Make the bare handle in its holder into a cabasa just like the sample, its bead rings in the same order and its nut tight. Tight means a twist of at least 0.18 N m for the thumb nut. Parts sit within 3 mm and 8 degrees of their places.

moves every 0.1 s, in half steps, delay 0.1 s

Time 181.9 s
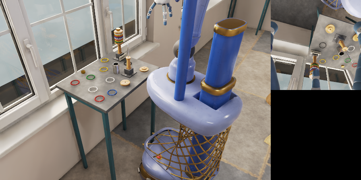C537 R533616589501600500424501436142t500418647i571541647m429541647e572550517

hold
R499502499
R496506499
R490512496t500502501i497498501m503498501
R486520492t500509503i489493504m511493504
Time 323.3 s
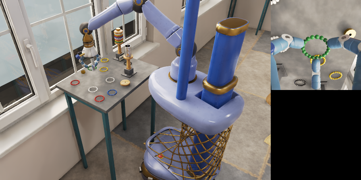C537 R430675555499600500461500592048t500468635i527515635m473516635e505581558

R545448505
R548448505
R548450505
R547452507
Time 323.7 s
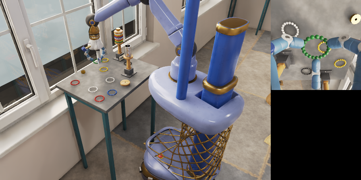C537 R439665556499600500461500592048t500468635i527515635m473516635e516571558

R544452507
R545450505
R545448505
R544448507
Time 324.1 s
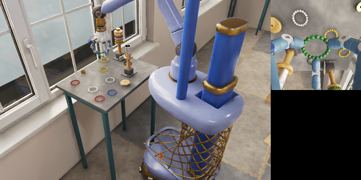C537 R449655558499600500461500592048t500468635i527515635m473516635e527563554

R540448506
R540450506e541476481
R540452506
R542460505
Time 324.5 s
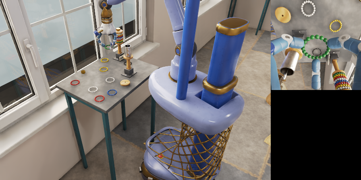C537 R458643559499600500461500592048t500468635i527515635m473516635e537557549

R544468507
R545480508
R550490510i496499498
R552496507
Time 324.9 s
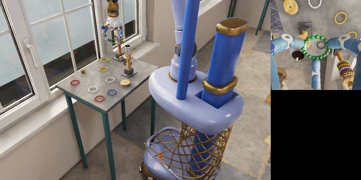C537 R468638560499600499461500592048t500468635i527515635m473516635e545552541

R552500507
R548504508m503498499
R542508508i496499499
R534512506
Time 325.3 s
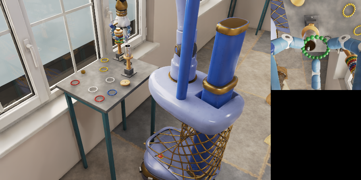C537 R478638562499600499461500592048t500468635i527516635m472516635e550549531

R524514504
R513516501
R506518500
R501520499
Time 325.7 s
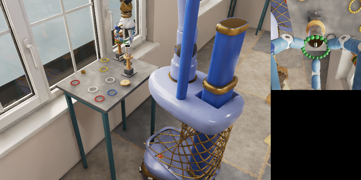C537 R483642563499600499461500592048t500468635i527516635m472516635e551549529

R499516499
R499510499
R500508500
hold
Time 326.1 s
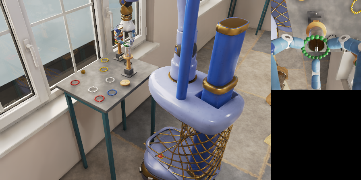C537 R483645562499600499461500592048t500468635i527516635m472516635e550549531

hold
hold
R500500500i497498499
R500502500
R500506500
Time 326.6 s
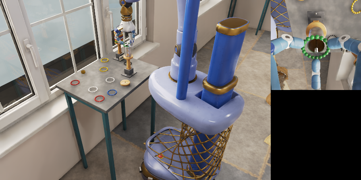C537 R483645563499600499461500592048t500468635i527516635m472516635e550549531

R501510501
R500510503
R499510501
R499514501
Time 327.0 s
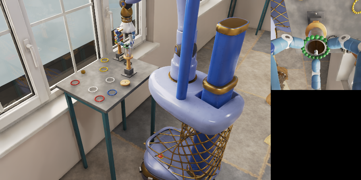C537 R483648563500600499461500592048t500468635i527516635m472516635e550550533

R499520501
R499524501
R500526500
R500526500
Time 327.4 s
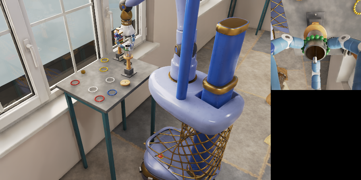C537 R483653563500600499461501592048t500468635i527516635m472516635e548551537

R499526499
R501526499
R503524500
R501524499
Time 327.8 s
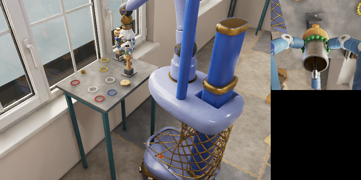C537 R483659563500600499461501592048t500468635i527516635m472516635e547552540

R500522500e497508523
R500516500e499506518
R500510500
R500504500
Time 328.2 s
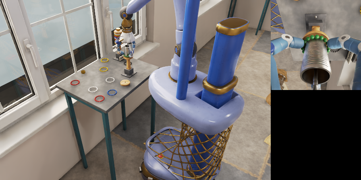C537 R483663563499600499461500592048t500468635i527516635m472516635e546553544

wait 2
Rt500501499i498499499m502499499
Rt500499500i499500500m501500500
Ri501501501m499501501
Rt500498503i502501503m498501503
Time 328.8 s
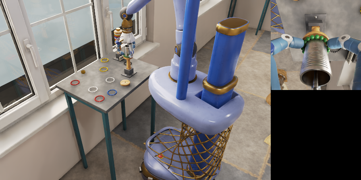C537 R483663563499600499461500592048t500467635i527516635m473516635e546553544

Rt500496505i504502504m496502504
Rt500496504
Ri503502502m498501501
Rm499501500
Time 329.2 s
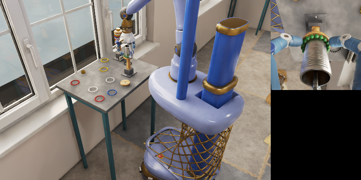C537 R483663563499600499461500592056t500463640i531518639m469518639e546553544

Rt500500499
Rm499500500
Rm499500500
Rt500499500
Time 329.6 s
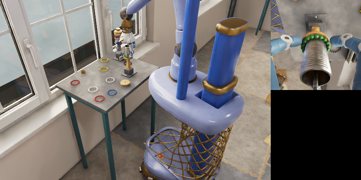C537 R483663563499600499461500592058t500463639i532519639m468519639e546553544

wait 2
R499494501
R499488501
R500478500
R501468499
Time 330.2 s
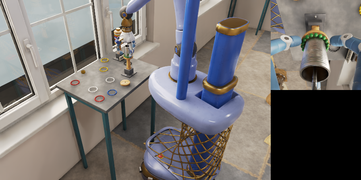C537 R482660563499600499461500592058t500462639i532519639m468519639e547552542

R501456499
R499448499
R499444499t500501500
R499444501
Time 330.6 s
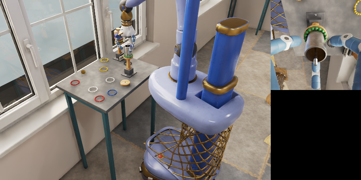C537 R482647563499600500461500592058t500463639i532519639m468519639e550550534

R493450504
R482456507
R466466511
R453476516
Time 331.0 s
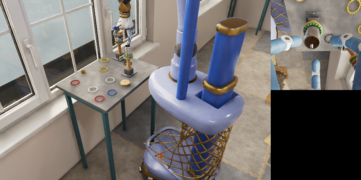C537 R478639564499600499461500592058t500463639i532519639m468519639e549550534

R441490520
R432500523
R429510523
R432522523
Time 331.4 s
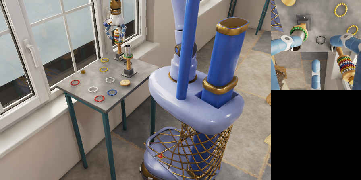C537 R464638569500600499461501592058t500463639i532519639m468519639e540556549

R438538520
R442550519e449542548
R449562514
R458574511
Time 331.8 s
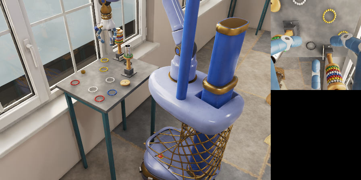C537 R452649573500600499461501592058t500463639i532519639m468519639e528565560

R465580510
R468584510
R470584510
R475582509
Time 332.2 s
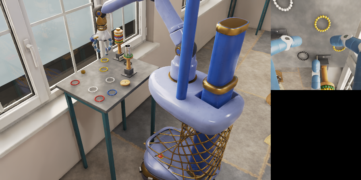C537 R444667575501600499461501592058t500463639i532519639m468519639e518575565

R480576506e470542521
R484570504
R490564501
R497556500
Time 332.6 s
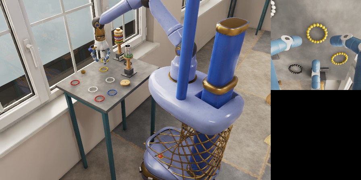C537 R440683576500600499461501592058t500463639i532519639m468519639e512583569

R500544500
R501534501
R500524500
R500514500
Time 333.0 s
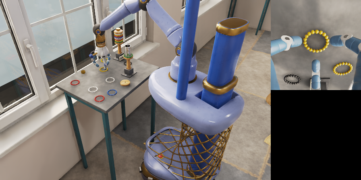C537 R440691576500600499461501592058t500463639i532519639m468519639e510587570

R501506501
hold
hold
R500498500
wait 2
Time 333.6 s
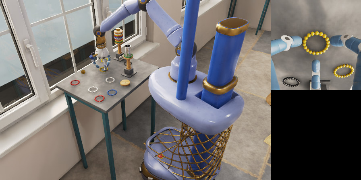C537 R441692576499600499461500592058t500463639i532519639m468519639e510587570

R499506501
R499512501
R500512500
R500508500
R500508500
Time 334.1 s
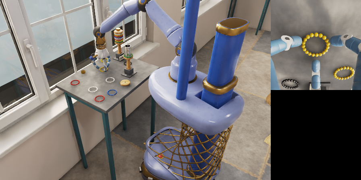C537 R440694576500600499461500592058t500463639i532519639m468519639e509588571

R499508499t500501498i498499497m502499497
R499506499t500502499i498499499m503498499
R499506501t500503499i496497499m505497499
R500506500t500502497i499499497m502499497
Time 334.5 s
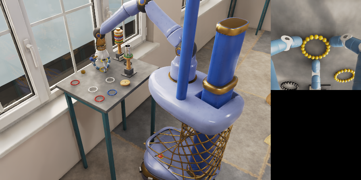C537 R440696576499600499461500592054t500464638i530518638m470518637e508589571

R500506500t500502500i499499499m501499499
R500506500t500503500i496498498m504497498
R500506500
R500506500t500504499i495497498m505497498
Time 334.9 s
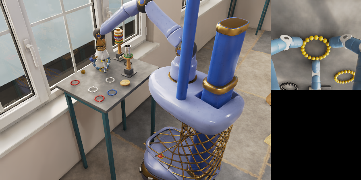C537 R440696576500600499461501592052t500465637i529517636m471517636e508590571

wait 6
R500504500
R500502500
R500500500
R500498500
R501496501
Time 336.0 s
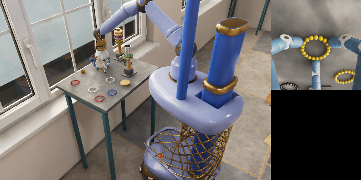C537 R440696576499600499461501592052t500465637i529517636m471517636e508589571

R501492501i497498499m503496499
R500490500t500503498i497498498m503496498
R500488500
R500492500t500503498m503498498
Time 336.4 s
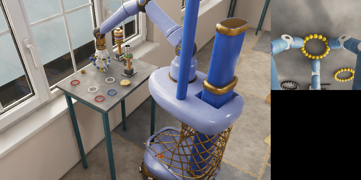C537 R440694576499600499461500592049t500466636i528516635m472515635e509588570

hold
hold
R500496500
R501490499
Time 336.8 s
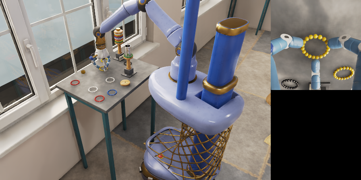C537 R440694576499600499461500592049t500466636i528516635m472515635e509588570

R501482499
R500474500e510490501
R503464500e513486501
R506458500
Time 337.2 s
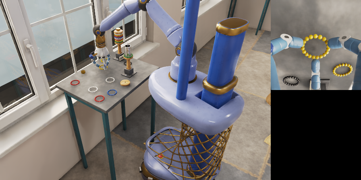C537 R440689576499600499461500592049t500466636i528516635m472515635e511585570

R508452497500498500500
R513448496500496500500
R517444494499494499500
R520440491499494499500
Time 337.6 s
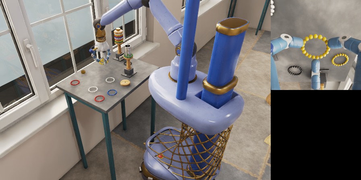C537 R443677575499600499458500591049t500466636i528516635m472516635e516579568

R524438493500496500500
R525436494500494500500
R524438493500494497500e532472490
R523440491500494497500e531474489
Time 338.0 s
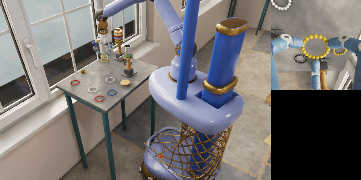C537 R448663574499600500454500589049t500466636i528516635m472516635e524571564

R524442493499494499500
R528440491
R531442491499498499500
R532444487
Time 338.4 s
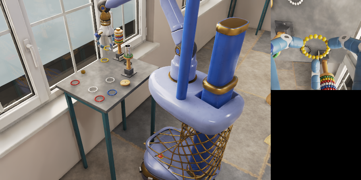C537 R453651572499600499452500588049t500466636i528516635m472516635e531564560

R534448489
R537454489
R540462489
R542472486
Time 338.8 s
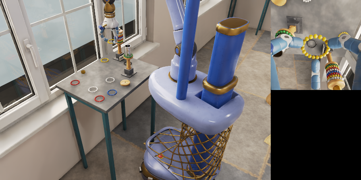C537 R461641570499600499451500587049t500466636i528516635m472516635e539557552

R545484486
R548492486
R549496487
R548498486
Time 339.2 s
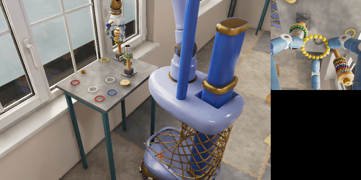C537 R471637567499600499451500587049t500466636i528516635m472516635e547552542

R544502487
R538506487
R530512490
R521516496
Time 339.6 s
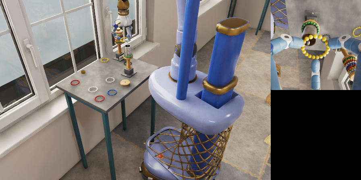C537 R481639563499600499451500587049t500466636i528516635m472516635e551549531

R513520499
R504522499500498500500t500504498i498498499
R500520500
R500516500
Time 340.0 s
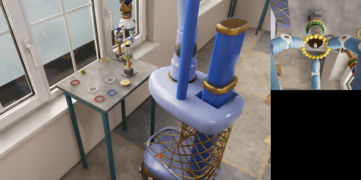C537 R483643563500600499451500587049t500467635i528516635m472516635e550550532

R500510500
R500506500
hold
hold
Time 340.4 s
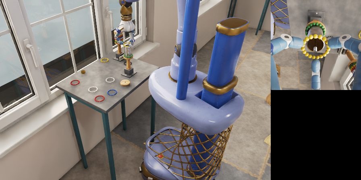C537 R483645563500600499451500587049t500467635i528516635m472516635e550550533

hold
R500500500
R500502500
R499504499
R499506499
R500510500
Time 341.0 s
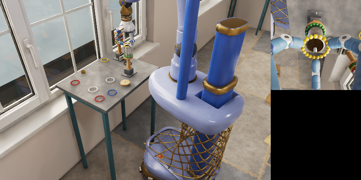C537 R482646563500600499451500587049t500467635i528516635m472516635e550550533

R500510500
R501512499
R501516499
R500520500e500504520
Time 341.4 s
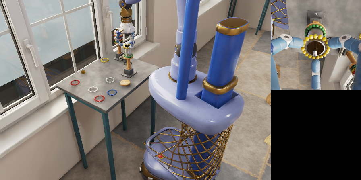C537 R483649563500600499451500587049t500467635i528516635m472516635e550550535

R500522500
R500522500
R500522500
R500524500
